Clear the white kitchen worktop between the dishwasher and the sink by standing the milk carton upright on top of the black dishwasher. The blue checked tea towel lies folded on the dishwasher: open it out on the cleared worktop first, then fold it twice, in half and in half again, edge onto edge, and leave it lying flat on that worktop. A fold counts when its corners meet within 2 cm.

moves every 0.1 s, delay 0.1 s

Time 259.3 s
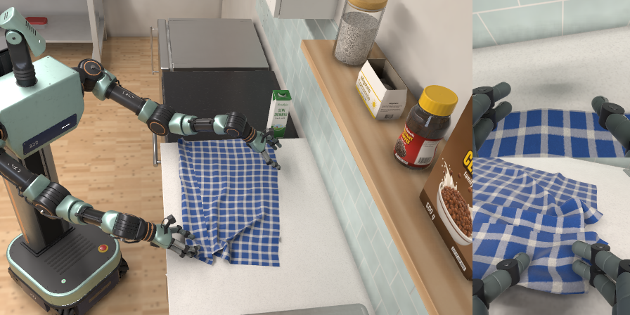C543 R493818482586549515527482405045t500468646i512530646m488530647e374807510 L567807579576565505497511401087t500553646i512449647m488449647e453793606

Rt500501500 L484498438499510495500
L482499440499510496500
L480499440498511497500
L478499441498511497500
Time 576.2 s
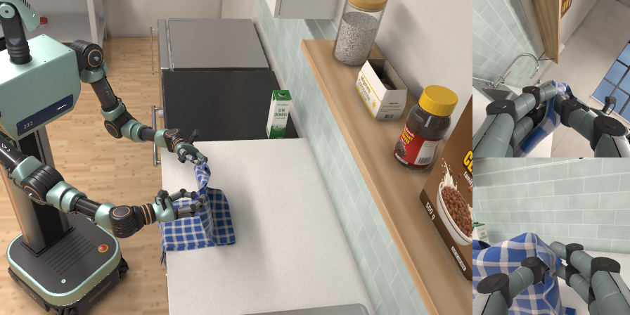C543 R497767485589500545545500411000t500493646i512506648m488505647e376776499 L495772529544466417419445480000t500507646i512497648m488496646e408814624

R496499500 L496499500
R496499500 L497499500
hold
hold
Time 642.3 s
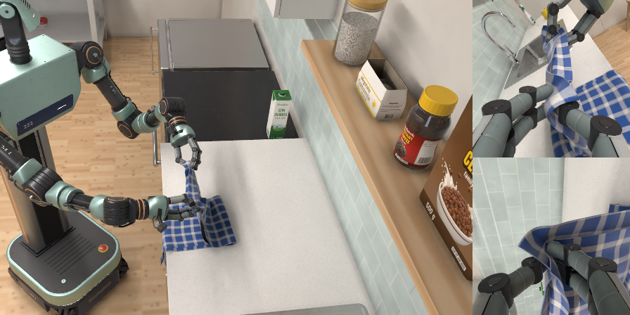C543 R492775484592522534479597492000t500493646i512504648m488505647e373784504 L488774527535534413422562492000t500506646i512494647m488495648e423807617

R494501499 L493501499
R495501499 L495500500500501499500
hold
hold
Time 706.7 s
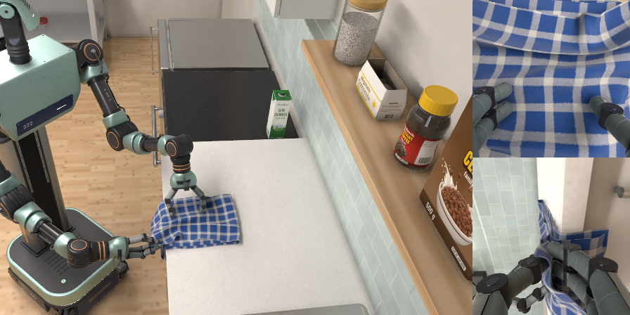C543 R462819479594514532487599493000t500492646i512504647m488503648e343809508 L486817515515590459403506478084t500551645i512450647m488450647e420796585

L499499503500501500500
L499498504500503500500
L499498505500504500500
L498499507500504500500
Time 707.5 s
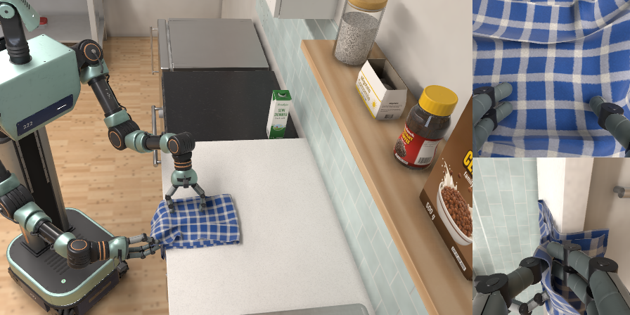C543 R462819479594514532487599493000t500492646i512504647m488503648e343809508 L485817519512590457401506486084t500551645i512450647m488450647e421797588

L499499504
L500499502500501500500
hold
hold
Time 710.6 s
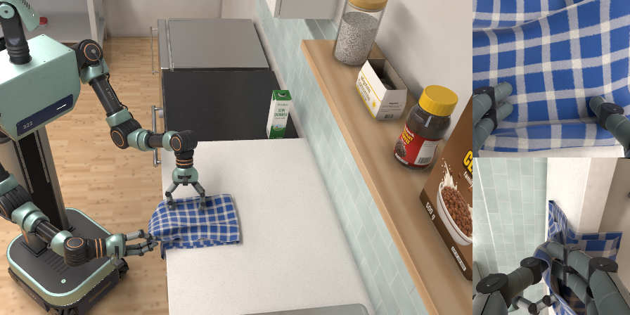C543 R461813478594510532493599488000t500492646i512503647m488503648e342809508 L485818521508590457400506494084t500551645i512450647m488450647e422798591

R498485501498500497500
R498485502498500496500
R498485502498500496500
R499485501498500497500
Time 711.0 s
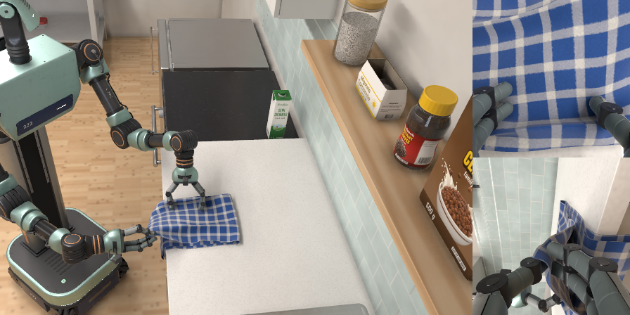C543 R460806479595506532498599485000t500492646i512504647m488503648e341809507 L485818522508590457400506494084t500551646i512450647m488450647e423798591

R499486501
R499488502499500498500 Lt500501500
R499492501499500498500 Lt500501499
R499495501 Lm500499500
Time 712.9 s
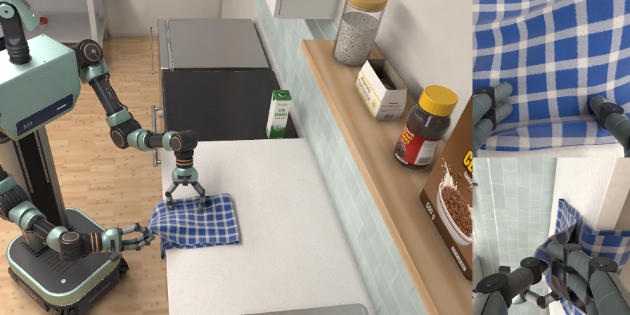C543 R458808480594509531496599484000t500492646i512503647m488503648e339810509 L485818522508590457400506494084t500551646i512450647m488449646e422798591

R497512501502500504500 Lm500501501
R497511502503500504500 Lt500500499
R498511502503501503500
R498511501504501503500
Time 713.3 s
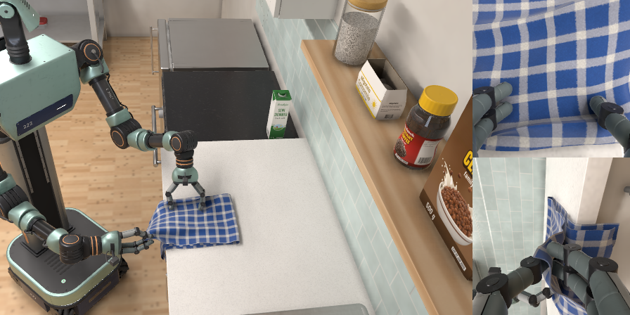C543 R457813480594513532491599488000t500492646i512503647m488503648e338811509 L485818522508590457400506494084t500551646i512450647m488450647e422798591

R499509501505500503500
R499507500504500502500
R500504500503501501500
hold
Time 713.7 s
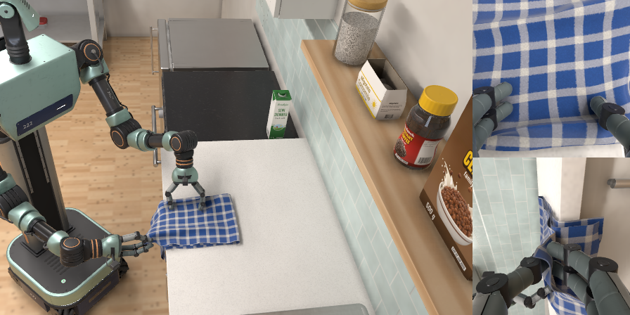C543 R457818480594514532487599494000t500492646i512504647m488503648e338811509 L485818522508590457400506494084t500551645i512450647m488450647e422798591

R499500501 Lt500499501
R499499501
hold
L499499500m500501500
L500497500
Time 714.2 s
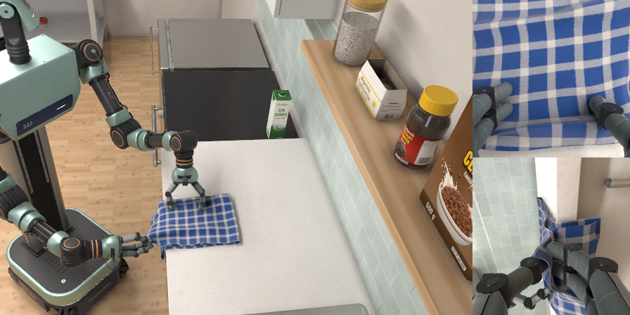C543 R457819480594514531486599496000t500492646i512504647m488503648e338811509 L485818522508590457400506494084t500551646i512450647m488450647e422798591

L500495499
L500493497
L500492495499499500500
L500495493499497500500t500501500
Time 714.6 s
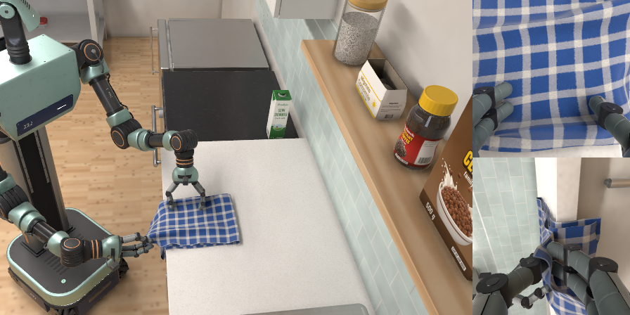C543 R457819480594514531486599496000t500492646i512504647m488503648e338811509 L485816520508590457400506494083t500550646i512450647m488450647e423797590

L500499492500496500500m500499500
L500502494500497500500
L500504497500498499500
L499504500
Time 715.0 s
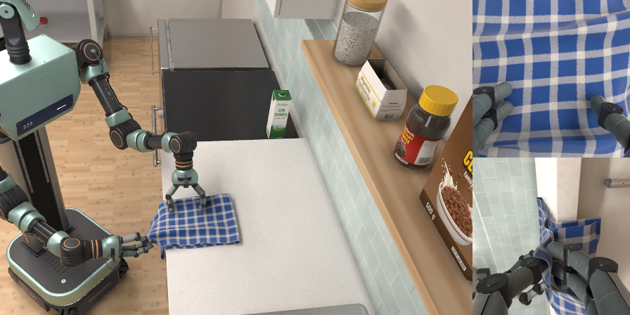C543 R457819480594514531486599496000t500492646i512504647m488503648e338811509 L486816517510590457401506490084t500551646i512450647m488450647e422796588

hold
L499500502500501500500
L499500503500502500500
L499499505500503500500
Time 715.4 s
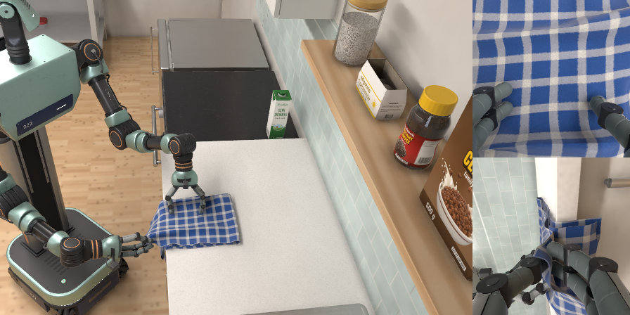C543 R457819480594514531486599496000t500492646i512504647m488503648e338811509 L486818518510590457401506490084t500551646i512450647m488450647e422797588

L499499506500503500500
L499499506500503500500t500500499
L498499505500503500500
L498499504500503500500
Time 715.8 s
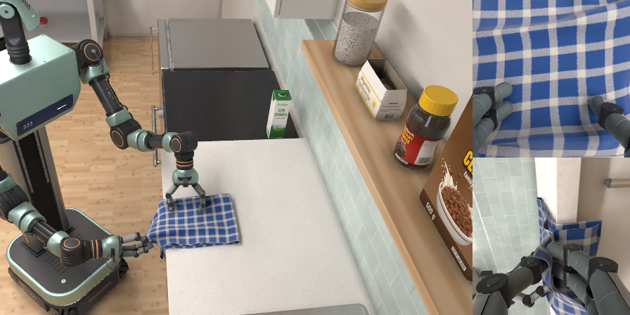C543 R457819480594514531486599496000t500492646i512504647m488503648e338811509 L485818520508590457400506494084t500551645i512450647m488450647e423797589

L499499503
L499499502500501500500
hold
hold
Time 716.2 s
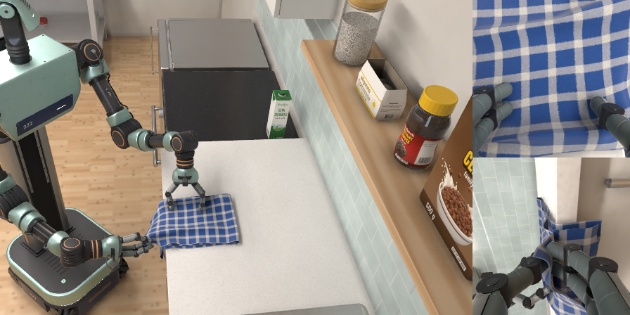C543 R457819480594514531486599496000t500492646i512504647m488503648e338811509 L485818521507590456400506497084t500551645i512450647m488450647e423797590

hold
L500496500
L500493500
R499498501500500501500 L500491497498498499500
R499497501499499502500 L501490494497496499500
R499495501498499504500 L503492489494494499500
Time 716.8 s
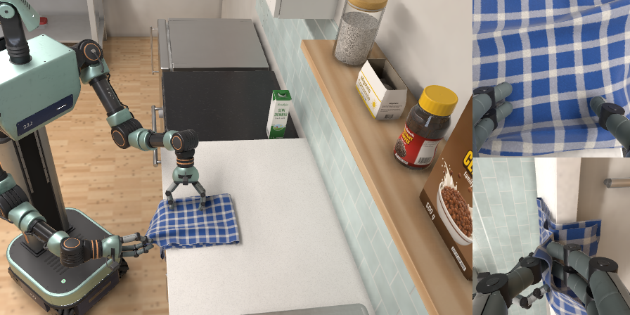C543 R457819480594515531486599496000t500492646i512504647m488503648e338811509 L485815520508589456400507496084t500551645i512450647m488450647e423797590

R500493500498499505500 L506495484491493498500
R500492501498499506500 L506499483490493498500
R499492501497499508500 L506501484490493498500
R499492500497499509500 L503504490493495499500
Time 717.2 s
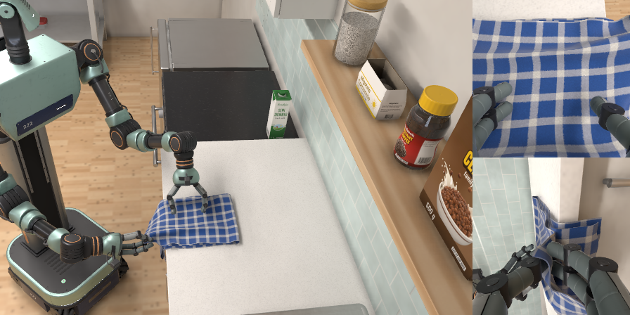C543 R457817480592523532479597493000t500492646i512503647m488503648e340810509 L488813513514583447401507485084t500551645i512450647m488450647e422797589

R500493500497498508500 L501507496497498499500
R501493501496498508500 L500509499499499499500
R501493501497498508500 L500508500
R500494500498499506500 L499506501
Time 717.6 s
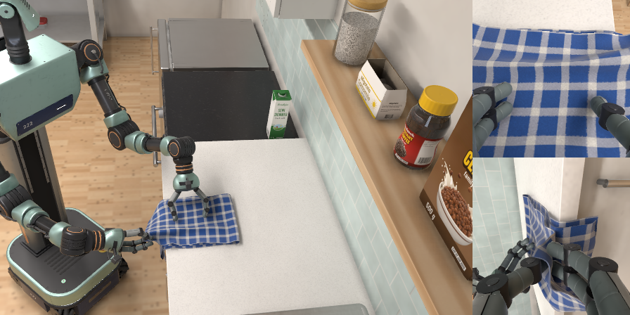C543 R457814480587536533466593487000t500492646i512503647m488503648e343809507 L489817510518580442402508480084t500551645i512450647m488450647e420799589

R499496500498499504500 L499504501
Lt500500501
Lm500501500
hold
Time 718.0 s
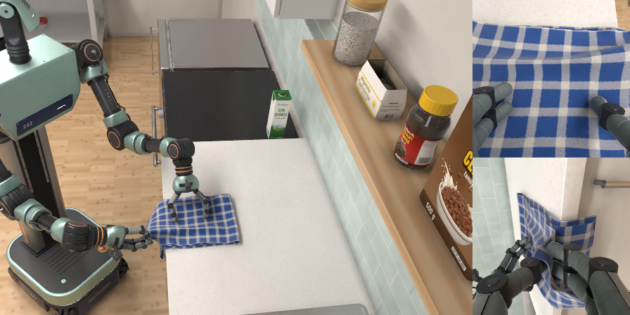C543 R457813480584542533461591484000t500492646i512503647m488503648e346807506 L489818510518579442402508480084t500551645i512450647m488449647e419799589

hold
R502499501 L501502501
R504499501 L504502502
R507499502 L508502502
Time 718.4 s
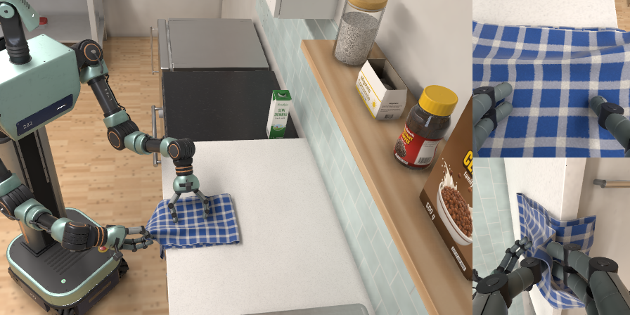C543 R458813480584542533461591485000t500492646i512503647m488503648e346807506 L489818510518579442402508480084t500551646i512450647m488450647e420799590

R510499503 L511502503t500499500
R512499503 L512502504t500498500
R513499503 L513502504
R513499503 L514502504t500497500
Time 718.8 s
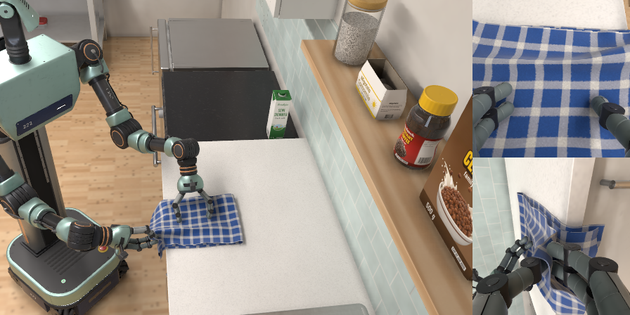C543 R462813481584542534461591485000t500492646i512503647m488503648e349805507 L494818510518579442402508480085t500553646i512450647m488451647e423797590

R512499502 L513502504m500498500
R512499502 L513502504
R512499503 L513502504
R512499503 L514502503m500497500
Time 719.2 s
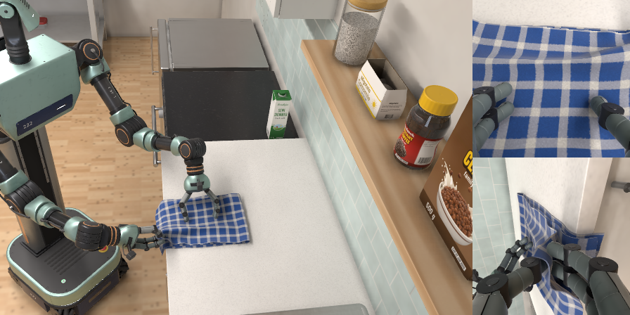C543 R468813481584542534461591485000t500492646i512503647m488503648e354802507 L499818511518579442402508480084t500552645i512450647m488451647e428794591

R513499502 L514502503
R513500502 L514502504t500498500
R512499503 L513502504
R512499503 L512502504
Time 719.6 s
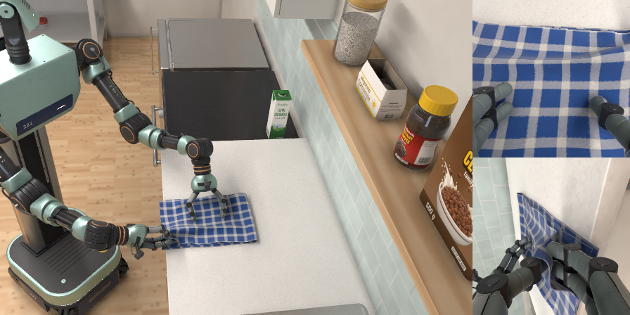C543 R474813482584542534461591485000t500492646i512503647m488503648e359799507 L505818512518579442402508480084t500551645i512450647m488450646e432791592

R512498503 L513502504
R511499502 L513502504
R510499502 L511502503
R507499502 L508502503m500498500
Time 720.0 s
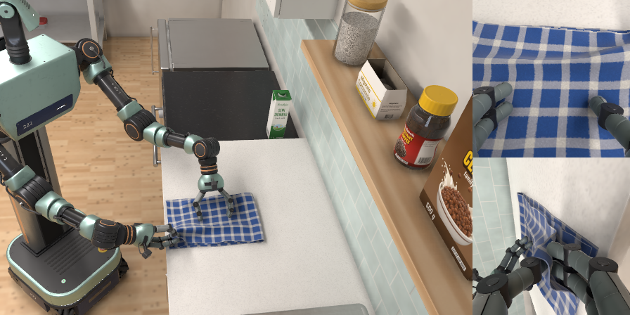C543 R479813483584542534461591485000t500492646i512503647m488503648e363796506 L511818513518579442402508480083t500551645i512450647m488450646e436787592

R505499501 L505502503
L503502502
R500499501
hold
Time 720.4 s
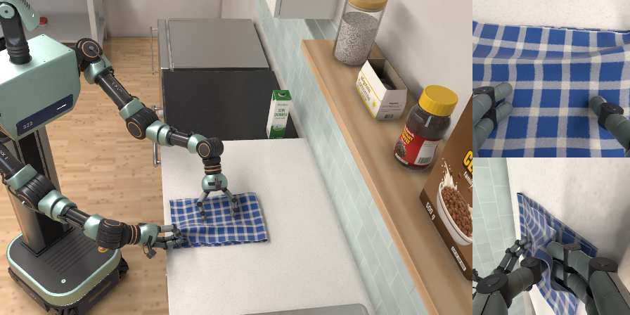C543 R482813484584542534461591484000t500492646i512503647m488503648e365794506 L514818513518579442402508480084t500551645i512450647m488450646e438785592

Lt500499500
hold
L499500501
L499497502
L498492502t500500501
L496487502m500500501
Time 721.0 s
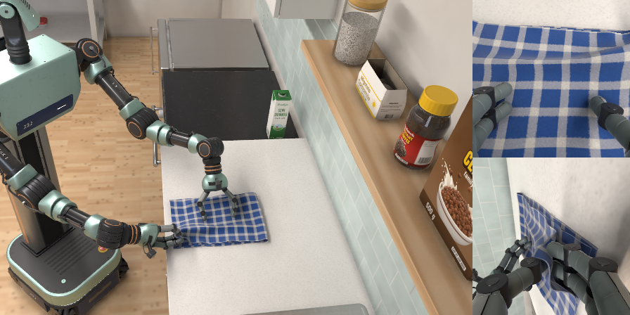C543 R482813484584542534461591485000t500492646i512503647m488503648e365794506 L514818514518580442402508480084t500550645i512450647m488449647e438785592

L491487503501501500500t500501500m500501500
L485491504503501501500
L479494504505501501500
L475496504506502501500
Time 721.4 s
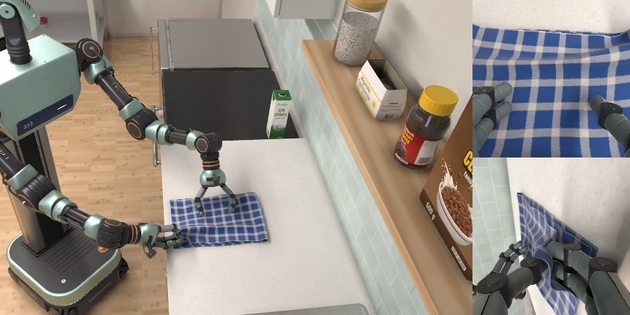C543 R482813484584542533461591484000t500492646i512503647m488503648e365794506 L511813515517581444402508481084t500551646i512450647m488449647e437786592

L473499505507503502500
L472499506507503502500
L474499505506502502500
L476500505506502502500
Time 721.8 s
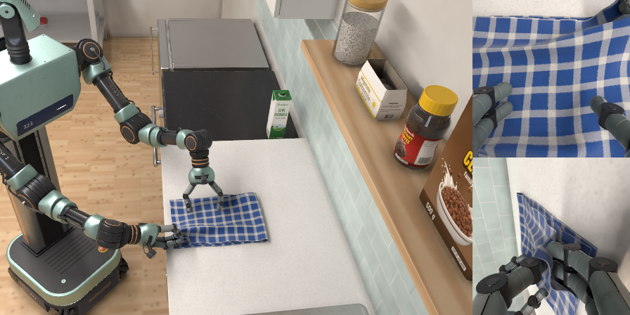C543 R482813484584542534461591485000t500492646i512503647m488503648e365794506 L499813517514586451401507485084t500551646i512450647m488450647e431791590

L481502504504502501500
L488505504503501501500
L495507503
L498507502
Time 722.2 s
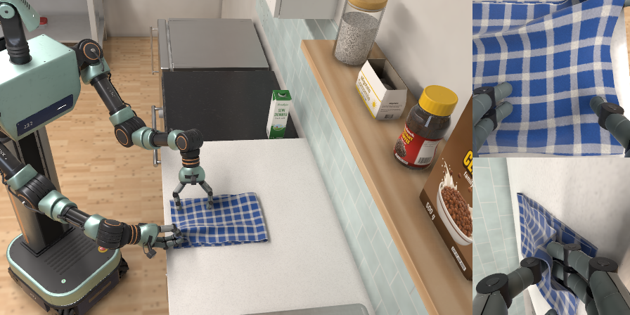C543 R482813484584542534461591485000t500492646i512503647m488503648e365794506 L492814519511590457401506487084t500551646i512450647m488450647e427794589

L499506502
L499503502
L498501502500501500500
L498499502
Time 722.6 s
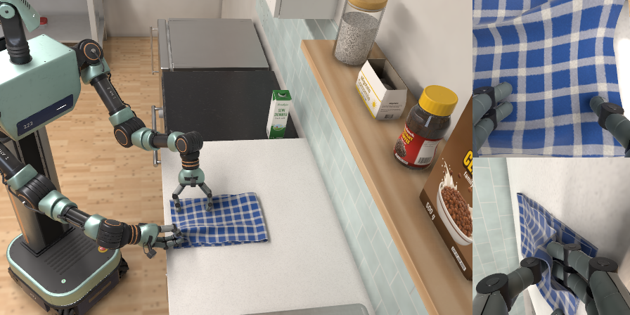C543 R482813484584542533460591485000t500492646i512503647m488503648e365794506 L491817520511590457401506488084t500551646i512450647m488450647e426795590

L499499504500501500500
L499499505
L498498506500502499500
L498498507
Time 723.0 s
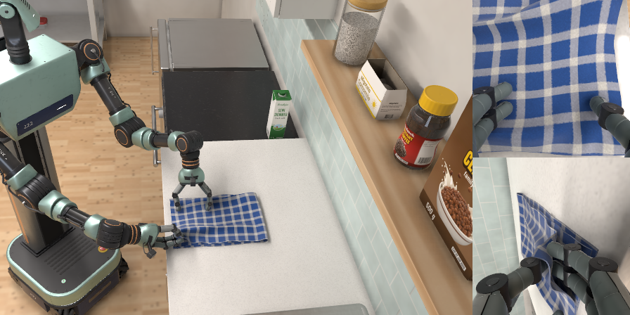C543 R482813484584542534461591485000t500492646i512503647m488503648e365794506 L491817521510590457401506489084t500551646i512450647m488450647e426795591

L498499506500502500500
L498499506
L498499506500502500500
L498499505
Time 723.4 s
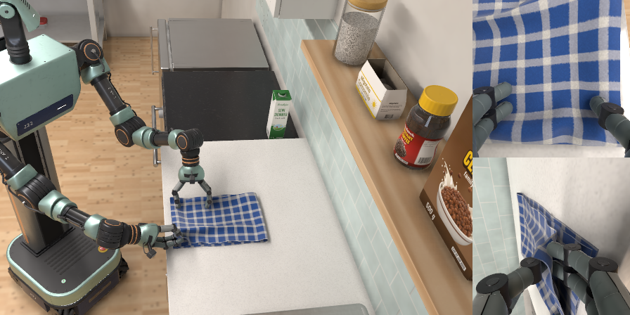C543 R482813484584542534461591485000t500492646i512503647m488503648e365794506 L491817524509590457401506492084t500551646i512450647m488450647e426796593

L499499504500501500500
L499499503
L499499502
hold
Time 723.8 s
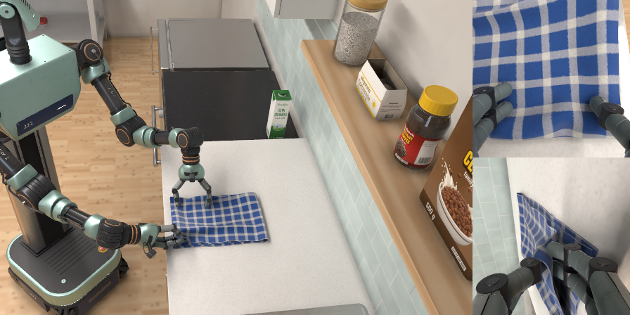C543 R482813484584542534460591485000t500492646i512503647m488503648e365794506 L490817525509590457400506494084t500551646i512450647m488450647e427797594

hold
L499499501500504498500
R499499500500500501500 L499499501500508496500
L499499501500512495500
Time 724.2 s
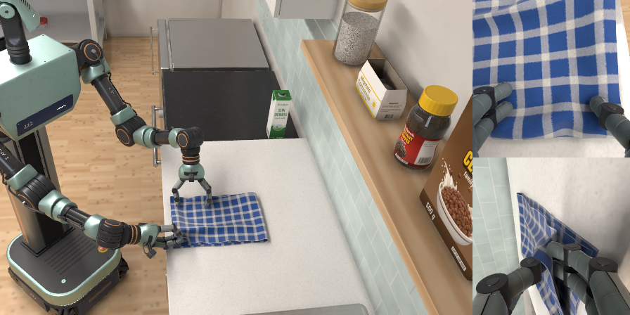C543 R482813484584543534460590485000t500492646i512503647m488503648e365794506 L490817525509589456400508498084t500551645i512450647m488450647e427797594

L499499501501515493500
L499500502501517492500
R499498499 L499501502501517491500
R499499499499500500500 L499502503502517491500t500503500
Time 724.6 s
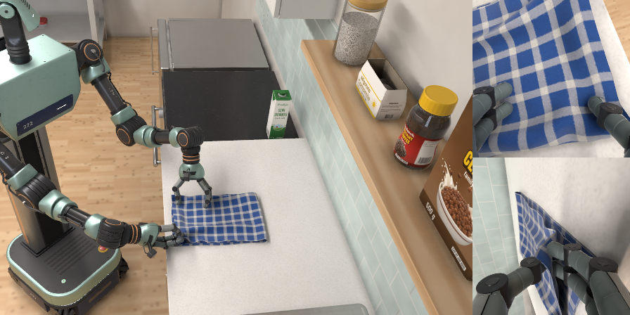C543 R482813484584543534460590485000t500492646i512503647m488504648e365794506 L490816525508589454404518519082t500548645i512450647m488450647e427797595

L499504504502518492500
R500498497499501501500 L500505504502518492500t500506500
R500498496 L501506505502518491500t500509500
L501507506502518490500t500511500
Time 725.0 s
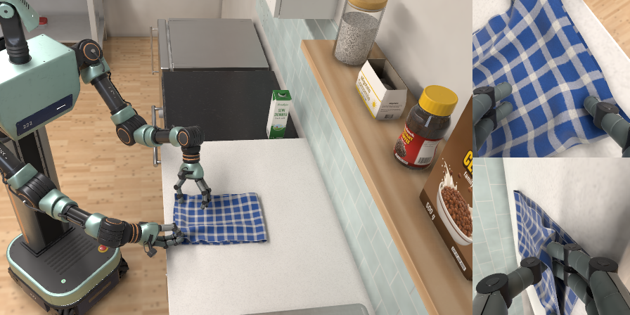C543 R482814485583544533459590484000t500492646i512503647m488504648e365794507 L490815524507588452414529541077t500544645i512450647m488450647e427797595

L500508506503518490500t500513500
L500509506503518491500t500516500
R500498495 L501509507503518491500t500519499
R500498495499500501500 L502510507503518491500t500522499
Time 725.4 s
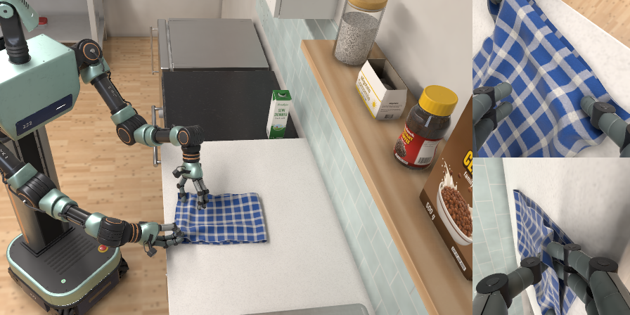C543 R482814485583544534458590484000t500492646i512503647m488504648e365794507 L490814524506587451431539561073t500540645i512450647m488450647e428797595

R500498494 L502511507503518490500t500524499
L502511508503518490500t500527498
R500498494499501500500 L502512508503517491500t500530498
L502512508503517491500t500532497
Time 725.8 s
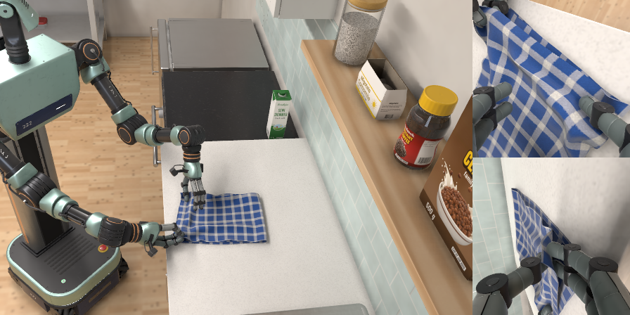C543 R482814486582545534458589484000t500492646i512503647m488504648e366793507 L490814524505587450454546576072t500539645i512450647m488450647e428796595

L502513508503518491500t500535496
L502513508503518491500t500537495
R500498493499501501500 L502513508502517491500t500540494
L503513508502517491500t500542493
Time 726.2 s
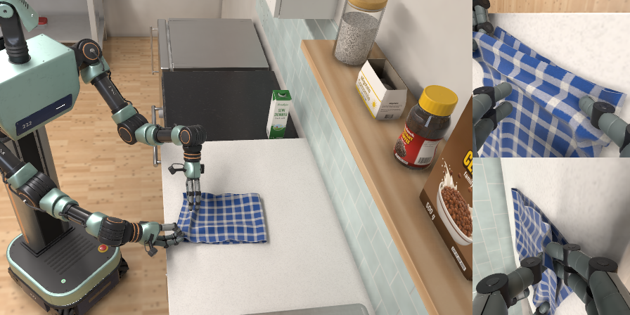C543 R482814486582546534457589484000t500492646i512503646m488505649e366793507 L489814523503587450481550585072t500539645i512450647m488450647e429796595

L503514509503517491500t500544492
R499498493 L503514509503517491500t500545492
L503514509503517492500t500546491
R499498492499500501500 L503515509503517492500t500547490
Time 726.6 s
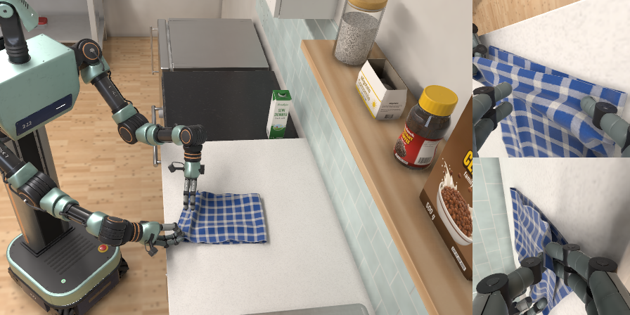C543 R482815486582546533457589484000t500493646i512502646m488505649e366793507 L489813523502586450510550586074t500541645i512450647m488450647e429796595

L504515509503516492500
R499498492 L504515509503516492500
R499498492498501500500m500482490 L504515509502517492500
R499498491 L503515510502516492500
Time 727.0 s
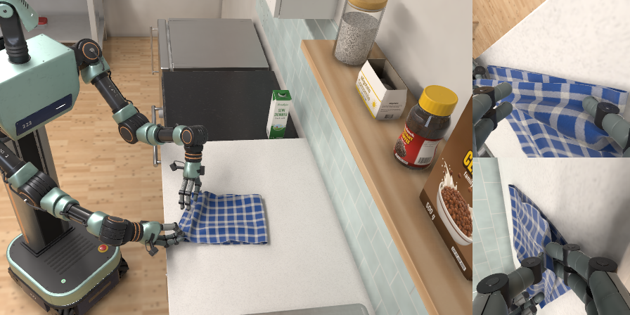C543 R482815486581547534456588483000t500493645i512502646m488505649e367792507 L489814523501587450537546581076t500543644i512450647m488450647e430795595

R499498491499501501500 L504514510503516492500
R498498491 L503514509503516493500
R498498491 L503513509503516493500
L503513509503515493500
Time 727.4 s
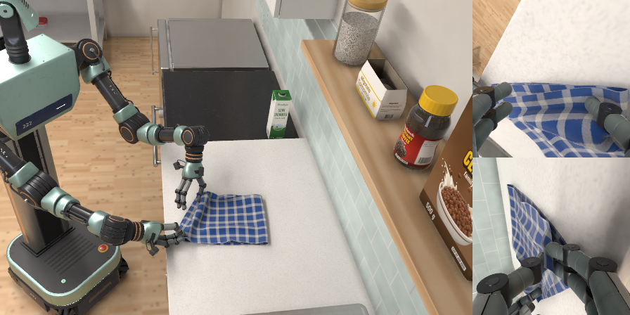C543 R482815486581548533455588483000t500493645i512502646m488505649e367792507 L489814523499587451562539568079t500546644i512450647m488450647e430794595

L504513509503515493500
R497498491498501501500 L504512509503515493500
L503512508503515494500t500536491
L503512507502515494500t500530492
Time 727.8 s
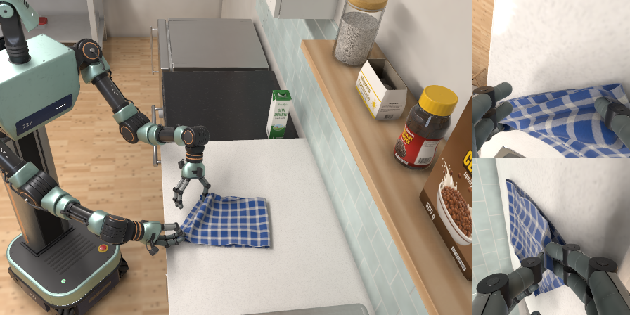C543 R483815486581549532454587483000t500493645i512502646m488505649e367792507 L489815524499588452582528550090t500557644i512450647m488450647e431794595

R497499492 L503510507502514494500t500526493
R497499493 L503509507502514494500t500523494
R497499493499500501500 L503508507502514494500t500519495
L503506507502514494500t500515496
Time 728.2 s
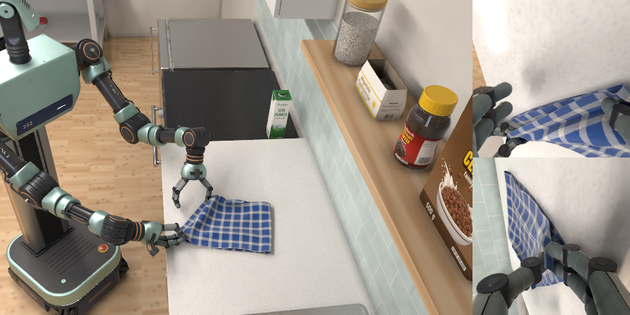C543 R483815486581549532454587482000t500493645i512502646m488505649e367792507 L490816524498589454595517528098t500565644i512450647m488450647e431794594

L502505505502514494500t500509497
L501503504502511495500t500504499
L500501502501508496500t500497501
R497499499 Lt500493502
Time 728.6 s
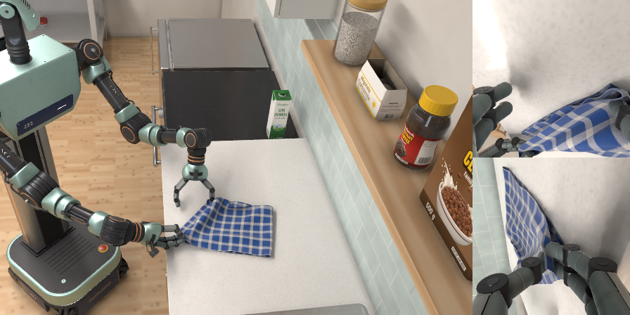C543 R483815484580550532453587482000t500493645i512502646m488504649e367792507 L490817525497590456599507508103t500570642i512450647m488450647e431794595

L499500501t500490502
Lt500489502
Lt500488501
Lt500489501
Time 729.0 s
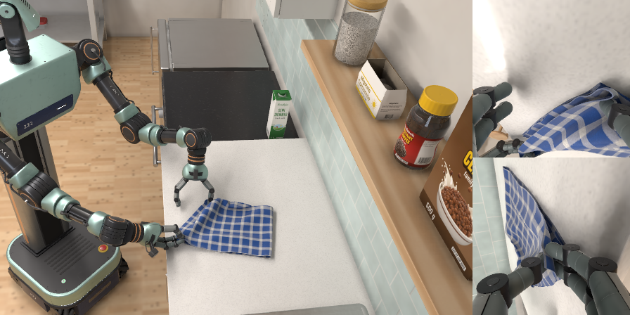C543 R482815484580550532453587482000t500493645i512502646m488504648e367792507 L491817526498590456600506506093t500560645i512450647m488450647e431794595

Lt500490500
Ri500488494m500484491 Lt500492500
R500496501t500510494i500495496m500491494 Lt500493500
R501494502t500498498i500506499m500504497
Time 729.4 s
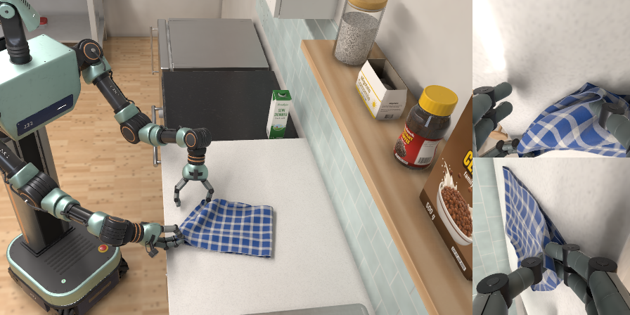C543 R482815484580550532453586482000t500493645i512502646m488504648e367792506 L491817526498590456600506507082t500549645i512450647m488450647e431794595

R501495502t500490500i500513500m500511498
R501496501t500489501i500514501m500511499 Lt500499501
R500496501t500490502m500510501 Lt500500501
R500496501t500496501i500505501m500504501 Lt500501501
